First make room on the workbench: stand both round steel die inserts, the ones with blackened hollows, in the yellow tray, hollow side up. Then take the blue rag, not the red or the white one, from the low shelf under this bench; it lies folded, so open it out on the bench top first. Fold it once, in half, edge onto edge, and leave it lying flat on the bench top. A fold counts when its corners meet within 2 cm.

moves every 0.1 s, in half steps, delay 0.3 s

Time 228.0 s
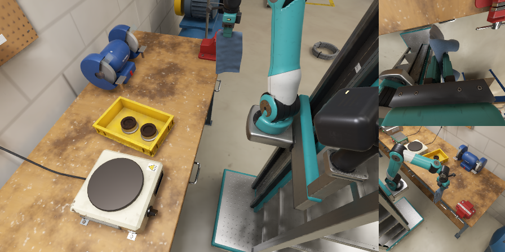C552 R535624490501600500523500597009e564553421

R409508552
R415518534
R443536493
R467552453
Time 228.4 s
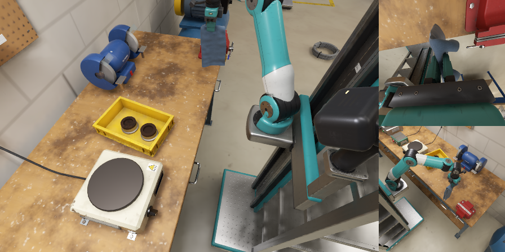C552 R516624503501600500522500597009e552565434

R481560431
R484566431
R485568432
R485570429
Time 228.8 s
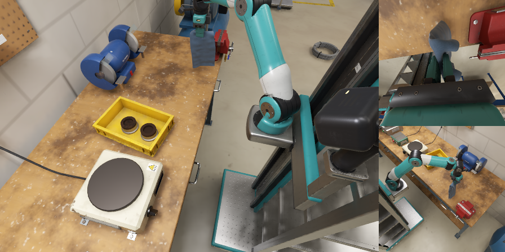C552 R507634496500600500522500597009e548565432

R485568429
R484568431
R484568431
R484568431
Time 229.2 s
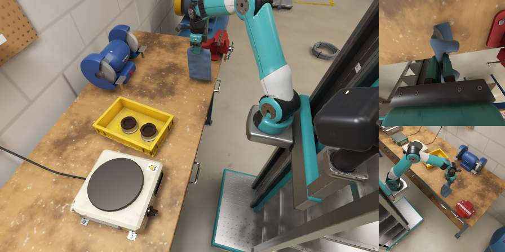C552 R504649482500600500523500597009e546562427

R484570431
R485568432
R485568432
R483566433
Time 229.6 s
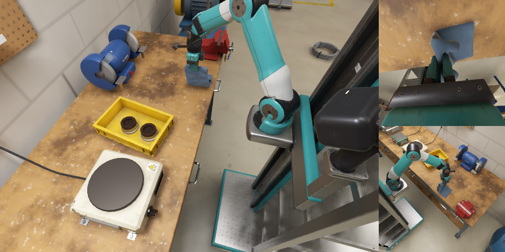C552 R500664467500600500523500597009e541563424

R485562437
R487554443
R490542456
R492530464
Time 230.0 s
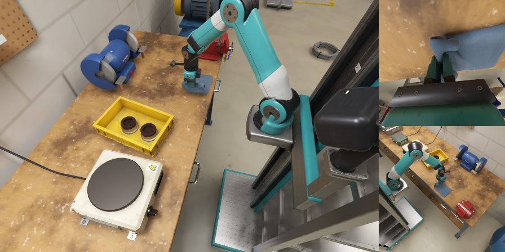C552 R497678453500600500523500597009e533566422

R495516479
R498508489500500500526
R498504489
R498498486
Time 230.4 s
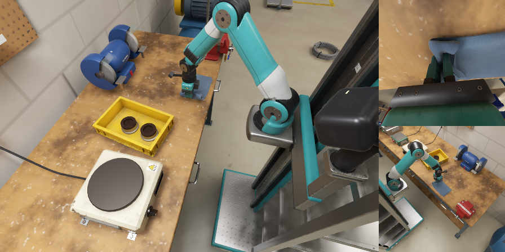C552 R495684446500600501523499597009e529568420

R498484486
R498472486
R499478492
R500492497
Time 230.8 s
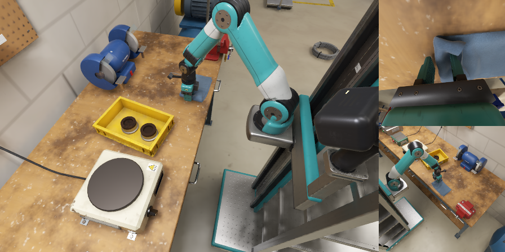C552 R495683443500600501523499597036e529567418

hold
R499498502
hold
R500492503500500500497
R505474514
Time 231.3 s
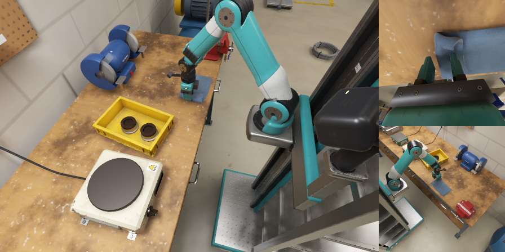C552 R495680442500600501523499597035e531565416

R512464531500500500488
R522476561
R531494580498500499493
R529502576
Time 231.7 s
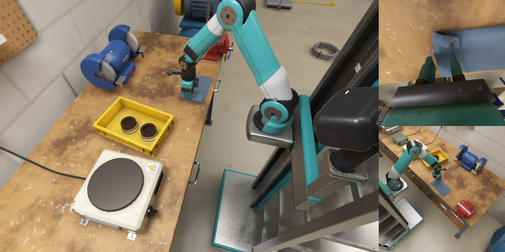C552 R496676445500600501523499597020e534563416

R521502555
R510500527
hold
hold
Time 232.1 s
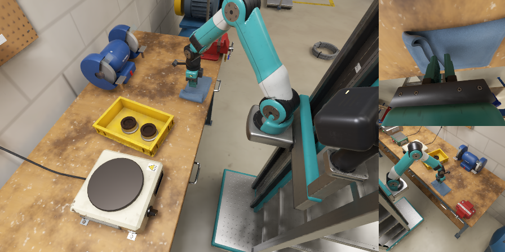C552 R501675459500600500523500597013e537566424

hold
R511522496
R522544491
R520548480
R509534467
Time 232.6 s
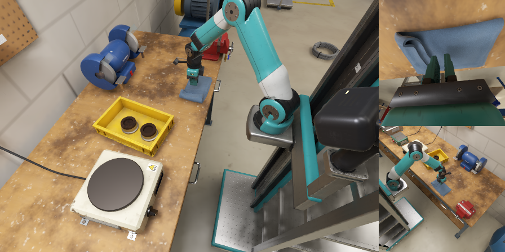C552 R502675461500600500523500597013e537566425

R499518454
R493508445
R487500440
R486500442
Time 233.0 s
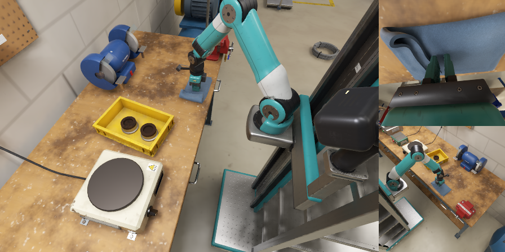C552 R505684455500600500523500597013e535568425

R487500440
R487500443
R486496442
R486490442
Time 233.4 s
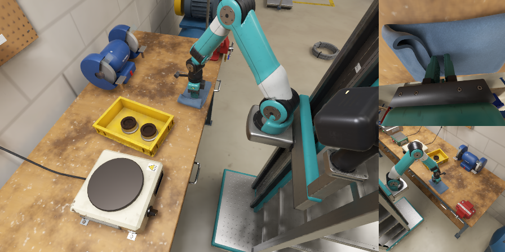C552 R502684443500600500523500597013e532566419

R491472451499508502500
R497456463499520502503
R510452487500540500500
R519464511500558500503
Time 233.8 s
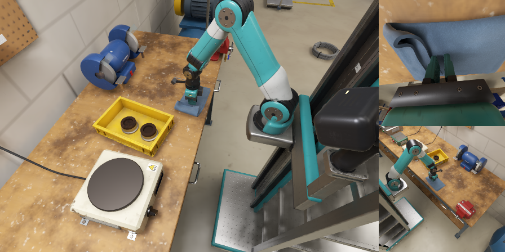C552 R500683431500600500523500597013e531563411

R526482532500568500500
R526496539500568500503
R528504540500568500500
R529504541500570500504
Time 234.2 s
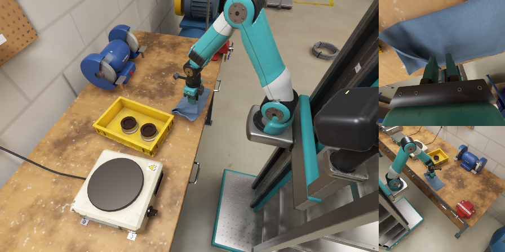C552 R502674430500600500554500584019e538558409

R529504541500570500500
R529504541500568500503
R529506541500568500500
R529506541501570498503
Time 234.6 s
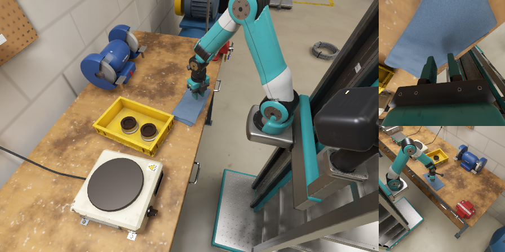C552 R508675439500600500588500548026e541558414

R526504539501566498500
R524502535500558500500
R516502522500538500500
hold
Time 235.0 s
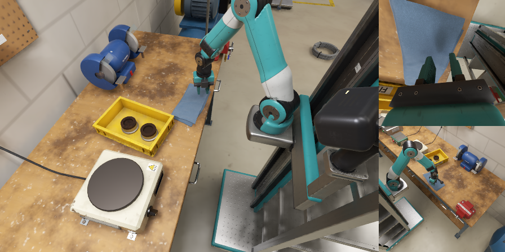C552 R514676447500600500600500500032e543559419

R500500500
hold
R498500496
R494506478500502500500
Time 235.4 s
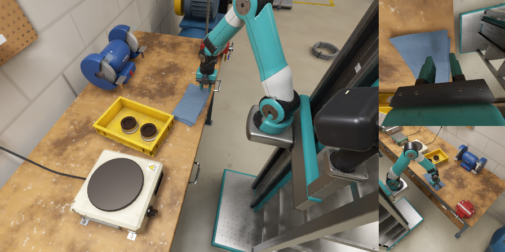C552 R517676451500600500597500477032e544560421

R489512457500506500500
R487516440500510500500
R484516434500510500500
R483520433500510500500
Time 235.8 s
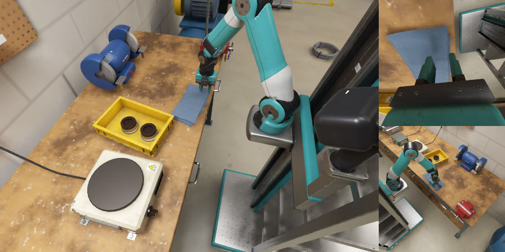C552 R515677447500600500597500475032e543560419

R486522442500508500500
R491528461500506500500
R496528482500502500489
R494518498
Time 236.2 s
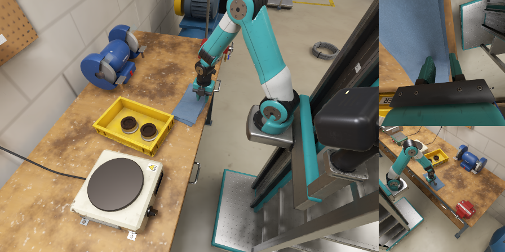C552 R512682433500600500595500469032e537560414

R490506503499500502489
R489500504
R489500504500500500494
R489502504500500500495
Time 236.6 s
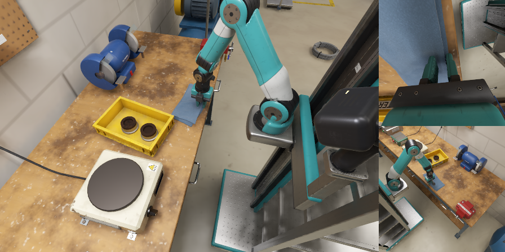C552 R511685431500600500595500468011e534562415

R492502504
hold
hold
R500502500500500500490
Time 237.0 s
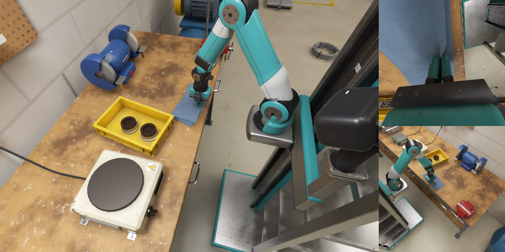C552 R509685432500600500595500467005e533563415

hold
hold
hold
hold
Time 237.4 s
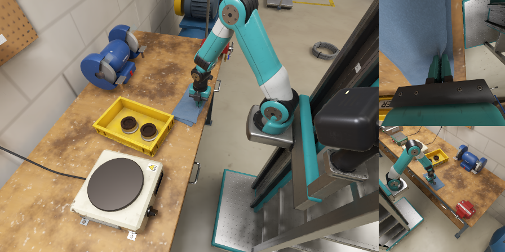C552 R509685432500600500594500467004e533563415

R482478507
R462458514
R437462525
R419478535500502500500
R410492538500504500500
R407498538502506501500
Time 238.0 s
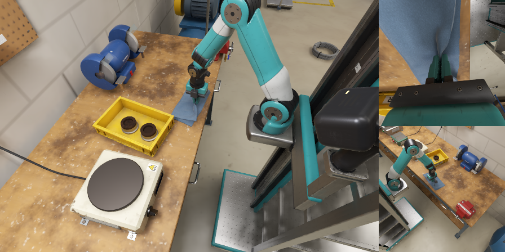C552 R501679435500600500595500467004e534562413

R408502537
R408502537500504500500
R404502539500504500500
R410504538502504501500
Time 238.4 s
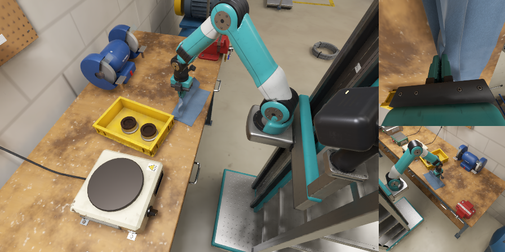C552 R482678443500600500593500464004e526569416

R419512535502504501500
R431524529
R447530521
R459532515
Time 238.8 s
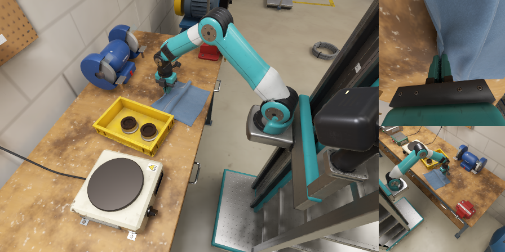C552 R463680451500600500592500462004e516582420

R478520509
R492508504499500502522
hold
hold
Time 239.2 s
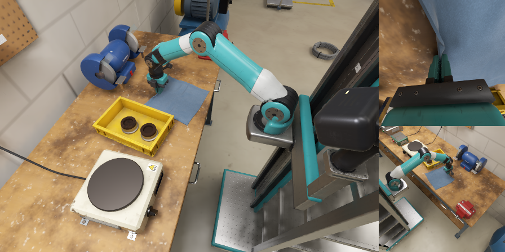C552 R455686454500600500592500461004e511592422

hold
hold
hold
R500478500
R497458500500500500506
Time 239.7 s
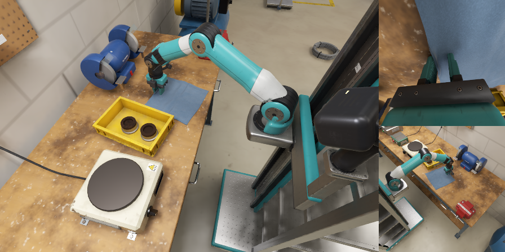C552 R454686454500600500592500461026e511592422

R493450502
R488462506
R492478504
R496492502
hold
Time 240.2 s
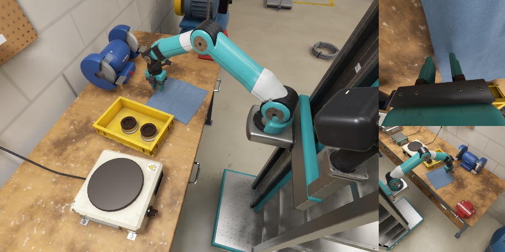C552 R454678455500600500592500461032e512588421

R500500500
R500506500500502500500
R496526499500504500500
R492548501501506498500
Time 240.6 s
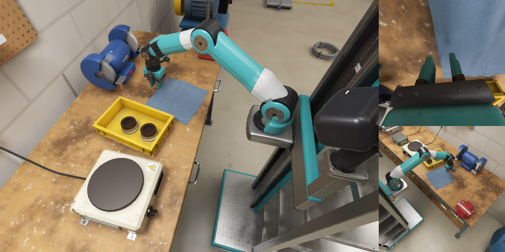C552 R453676455500600500592500461032e512588421

R492552501
R497540500502502501489
R504522498
R509510494500502500479
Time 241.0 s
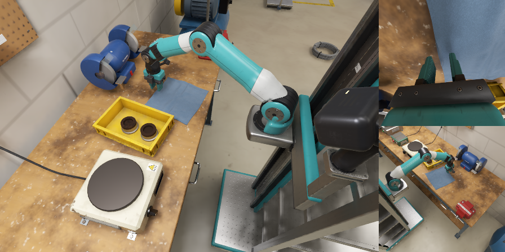C552 R452683456501600500591500459032e510594422

R512504494
R512504494500500500495
R511504496500500500495
R509504494
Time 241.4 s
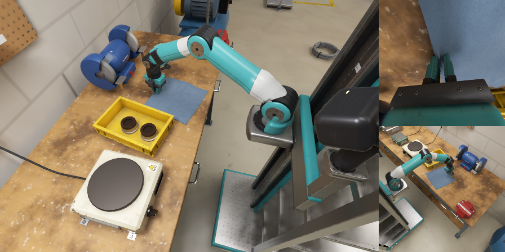C552 R452686455500600501591500457011e510594422

hold
hold
R503506500498500499490
hold
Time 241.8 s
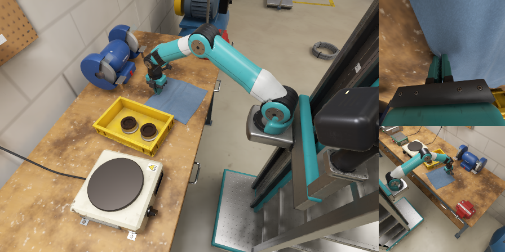C552 R454686454500600501590501457005e510592422

R501506498
R508494496500500500500
R520474490
R539460481
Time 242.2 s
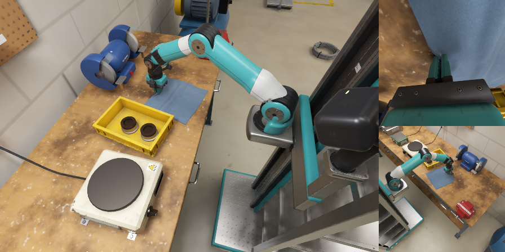C552 R454686454500600500590500457003e510592422

R560464470
R577476463
R585490459
R586498457
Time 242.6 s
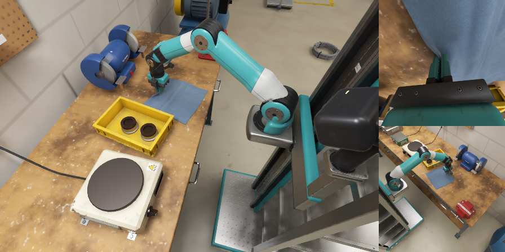C552 R460681451500600500590501457003e516582419

R588500455
R585502459
R587502460
R585506459
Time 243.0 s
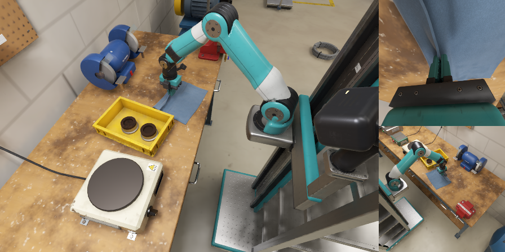C552 R478679442499600500590501457003e524570415

R576512461
R563520469
R549522477
R535520483
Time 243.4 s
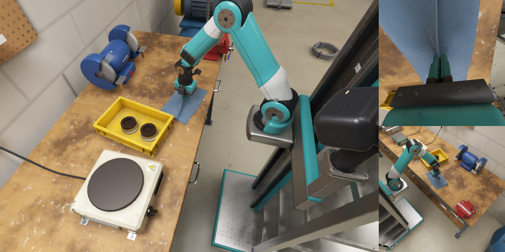C552 R496680434499600500590501457003e531563412

R516510492
hold
hold
R498500499500500500523
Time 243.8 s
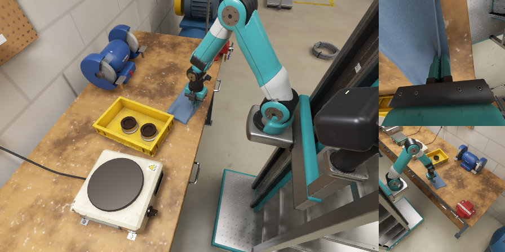C552 R505684429500600500590500457003e532562412

hold
R500500500
hold
R500498500
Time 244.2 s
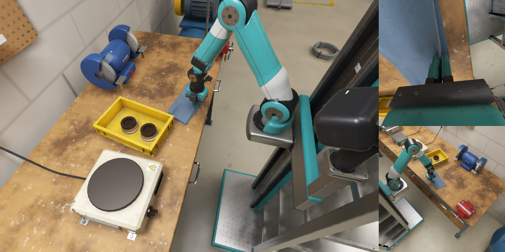C552 R505684429500600500590500457025e532562412

R494480498
R486458495500500500495
R460460483
R430476471500500500495
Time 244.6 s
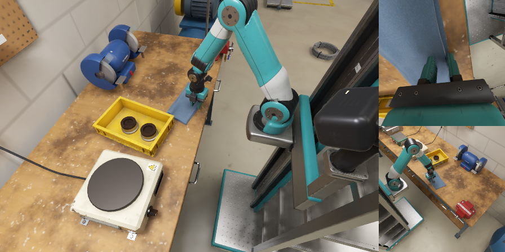C552 R505682429500600500590500457026e533562411

R410494463
R407498461500500500496
R409502462
R415506464
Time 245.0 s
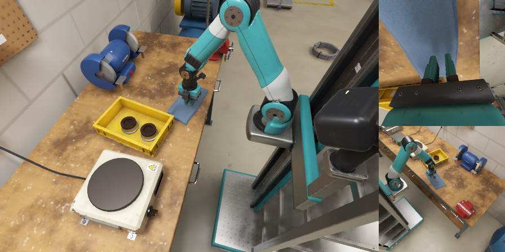C552 R492676424500600500590500457017e530561406

R435520474
R463534485
R485540494
R495536496500500500497
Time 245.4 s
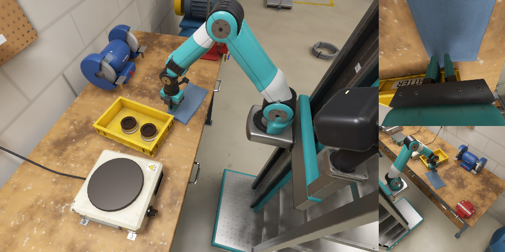C552 R474678417500600500590500457013e521567401

R500524500500500500496
R500510500
R502504501500500500503
hold
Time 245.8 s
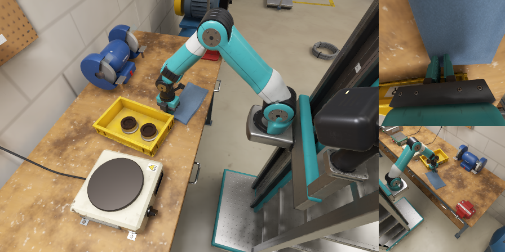C552 R472685416500600500590500457009e516572402

hold
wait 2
R502476501
R505446504500500500524
R514422518
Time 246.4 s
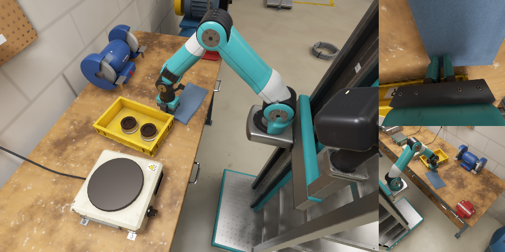C552 R472685416500600500590500457011e516572402

R525414533500500500540
R538416550500500500538
R543428556500500500540
R541444552
